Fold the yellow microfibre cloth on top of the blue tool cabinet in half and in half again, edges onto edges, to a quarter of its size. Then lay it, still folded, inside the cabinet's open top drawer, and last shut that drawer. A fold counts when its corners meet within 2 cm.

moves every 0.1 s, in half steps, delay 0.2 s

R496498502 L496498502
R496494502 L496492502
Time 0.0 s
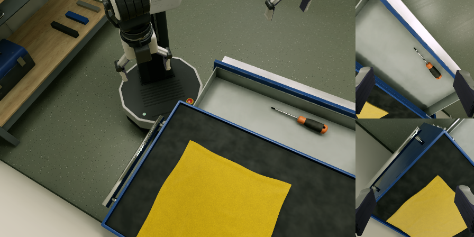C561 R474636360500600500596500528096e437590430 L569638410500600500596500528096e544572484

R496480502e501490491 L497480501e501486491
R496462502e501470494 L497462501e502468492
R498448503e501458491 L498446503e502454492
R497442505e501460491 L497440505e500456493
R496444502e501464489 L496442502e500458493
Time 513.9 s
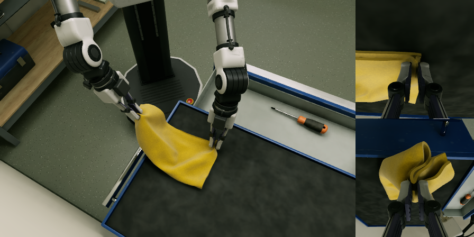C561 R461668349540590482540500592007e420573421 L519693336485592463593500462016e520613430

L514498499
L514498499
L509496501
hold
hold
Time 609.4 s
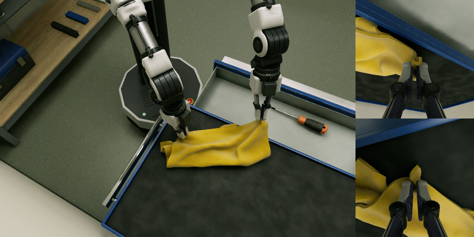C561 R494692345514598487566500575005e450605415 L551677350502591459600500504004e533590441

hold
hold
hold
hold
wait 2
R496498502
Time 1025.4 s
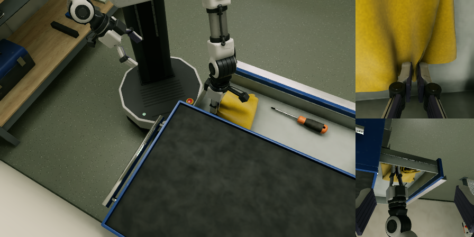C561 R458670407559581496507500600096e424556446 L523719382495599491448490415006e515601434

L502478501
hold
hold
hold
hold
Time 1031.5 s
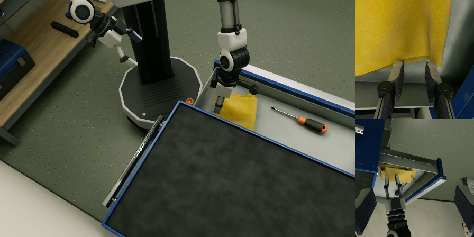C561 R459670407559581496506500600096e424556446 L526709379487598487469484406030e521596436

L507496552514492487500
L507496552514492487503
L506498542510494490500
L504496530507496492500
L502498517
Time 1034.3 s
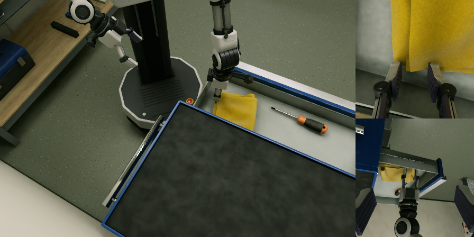C561 R458670407559581496507500600096e424556446 L527718397496600507477506403034e517597435

L499504502
hold
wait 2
L499500502
L499502502500500500491
L498502499
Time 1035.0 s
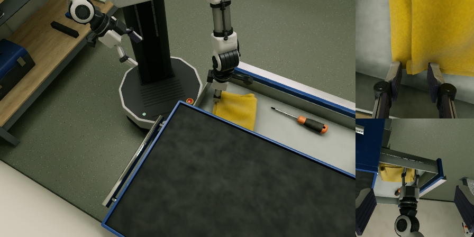C561 R458670407559581496507500600096e424556446 L527720397496600507477506403034e518599435

L499500495500500500486
L498498492
L498496492500500500491
L497496494500500500492
L497496494
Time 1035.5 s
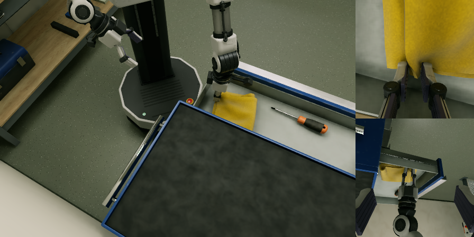C561 R458670407559581496507500600096e424556446 L526720396496600507477506403013e517599434

hold
hold
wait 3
L501492503499500502500
L502484504500500504500
L505476503500500507500
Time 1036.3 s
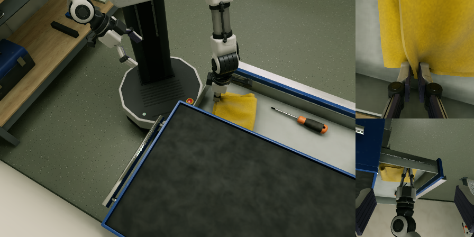C561 R458670407559581496507500600096e424556446 L526719394496600507477506403009e517600434

L505474503502500508500
L507470504501500510500
L507472504500498507500
L505476503500500507500
L503484502
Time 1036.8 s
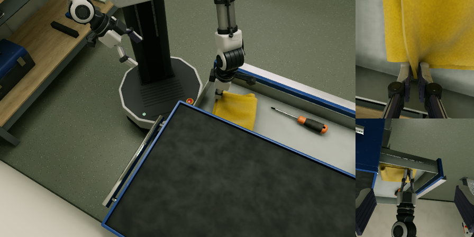C561 R458670407559581496507500600096e424556446 L527714395491599508477505403008e520596436

L501492503501500503500
hold
L499498502
hold
hold
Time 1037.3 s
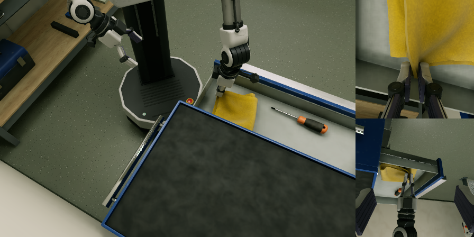C561 R458670407559581496507500600096e424556446 L528711395487599508477505403008e522594437

L501494505501500503500
L504488509501500505500
L507482516502500508500
L510480519502500508500
L508488523
L504498525501500498500
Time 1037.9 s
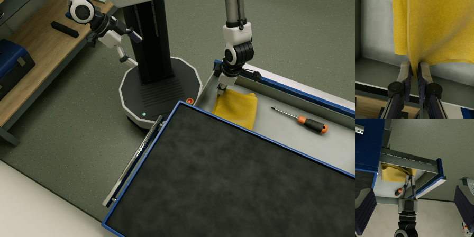C561 R458670407559581496506500600096e424556446 L529709397483598509477505403008e525593438

L498510524500500493500
L494516519498500492500
L490520513499500490500
L491522508499502490500
L492518507498502492500
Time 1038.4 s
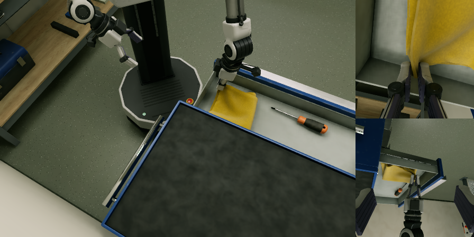C561 R458670407559581496507500600096e424556446 L529710401486599508477505403008e525591439

L493514505
L495506504499500497500
hold
hold
L499502502498500499500
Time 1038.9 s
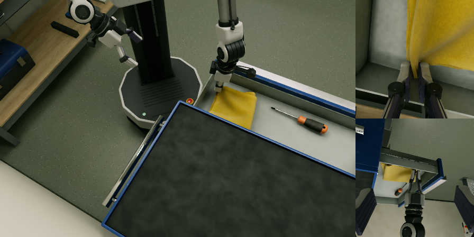C561 R458670407559581496506500600096e424556446 L528714402491599508476506403008e520593438

L497506501
L495510501498500496500
L494512499
L493514500499500495500
L495514501499500495500
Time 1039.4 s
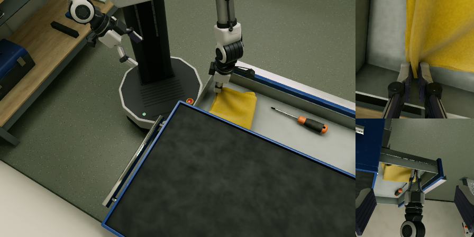C561 R459670407559581496507500600096e424556446 L527716402493600507476505403008e519593437

L495512501
L497508501
L499502502498500499500
hold
L499498502
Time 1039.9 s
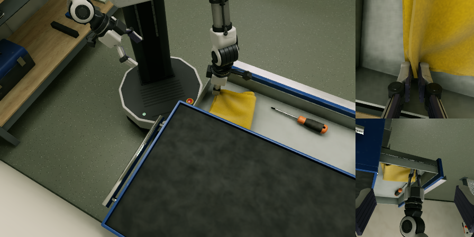C561 R458670407559581496507500600096e424556446 L526719402496600506477505403008e517596436

hold
hold
L500500507500500500512
L502500513500500500524
L503500518
L503500518500500500511
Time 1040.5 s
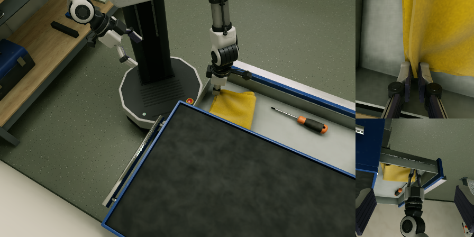C561 R458670407559581496507500600096e424556446 L526719402496600506477505403012e516596436

L503500515
L502500513
hold
hold
hold
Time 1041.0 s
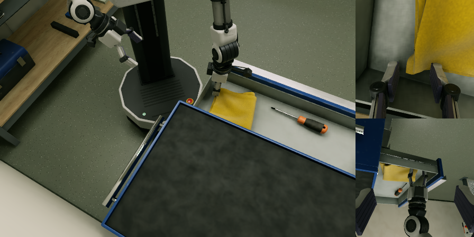C561 R458670407559581496507500600096e424556446 L527719405496600506477505403040e517595437

L499492502
L499484502
L499474502
L501470503
L502468501
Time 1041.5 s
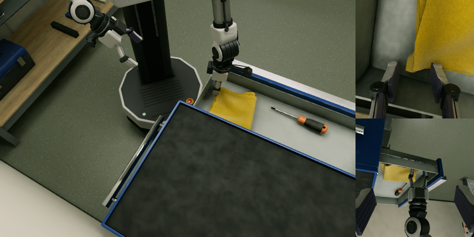C561 R459670407559581496507500600096e424556446 L527717405496600506477505403040e517594437

L503470499502500501505
L508470493
L514468487500500500508
L520468481
L521470480500500500507
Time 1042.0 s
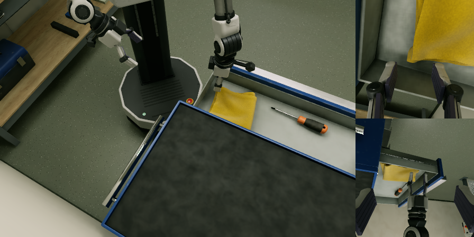C561 R458670407559581496506500600096e424556446 L528710404496600506477505403048e517589440

L524472479
L524474479501500498503
L519478483
L510484490
L505492496
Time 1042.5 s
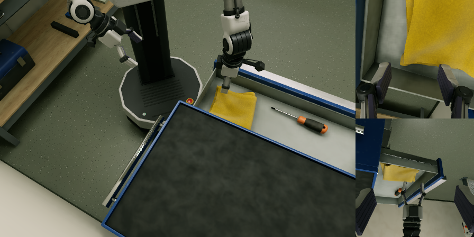C561 R459670407559581496507500600096e424556446 L534703399496600507477506403060e522586442

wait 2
L499498502
hold
L497498498499490502497
L492496491498476503500
L485496482494460506492
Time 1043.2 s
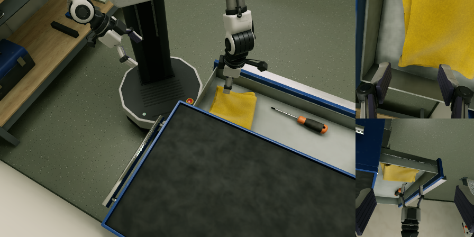C561 R459670407559581496507500600096e424556446 L535702398497600507477506403060e523586442

L480494475493446508500
L476494470493434508495
L475494467493432508500
L474498469493432508494
L472504468492432509500
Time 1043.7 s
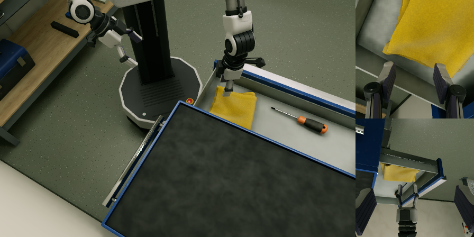C561 R459670407559581496507500600096e424556446 L531701392491600501513502401048e522586442

L470510469492434509495
L469514466492432507500
L470516469492432507495
L470518471493432508500
L474520476494444506500
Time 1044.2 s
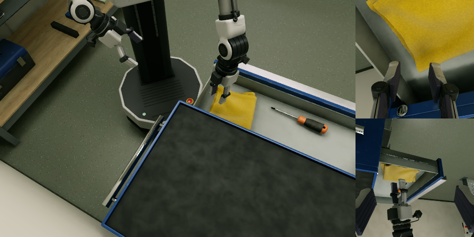C561 R459670407559581496507500600096e424556447 L524703384488599488566499424037e518589440

L480522482495462504500
L486522488496482502500
L491526492
L495526497
L497518501
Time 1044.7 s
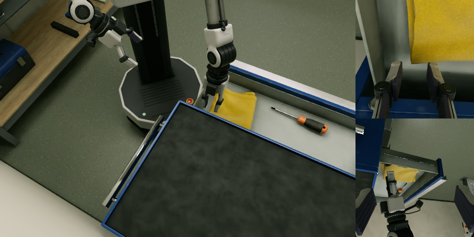C561 R458670407559581496507500600096e424556447 L519708378491597480590500457032e512594437

L499510502
L499502502
hold
hold
L501504503
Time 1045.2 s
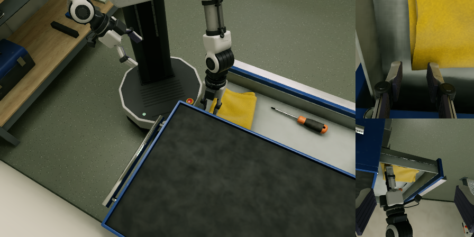C561 R458670407559581496507500600096e424556446 L518713377490597480590500457032e512597435

L501510503
L501514505497500501500
L501514505
hold
L501502503
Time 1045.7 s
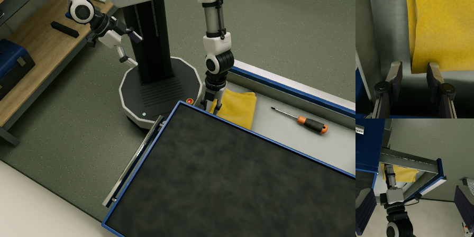C561 R458670407559581496507500600096e424556446 L518715377490597479590500457032e512598435

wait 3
L501502503
L501506503
L498510503
L498510503
L498510503
